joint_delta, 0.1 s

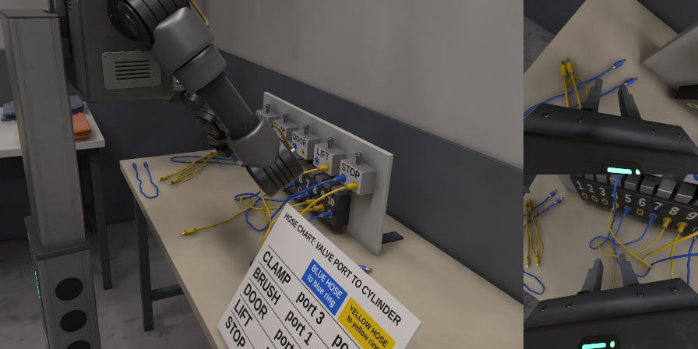R joints 33 18 -78 119 -26 -81 82, 400 20 196, 56 32 -76, 50 -87 0, 30. L joints 13 43 -23 85 -30 -42 75, 568 463 107, 59 9 -80, 25 -97 7, 30. Torso joints 943. Base. Camera -240 -1161 687, 48 80 -37, 86 -51 3

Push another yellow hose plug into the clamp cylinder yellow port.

R504501494499503501504500 L544488437403610459544500 B500500500
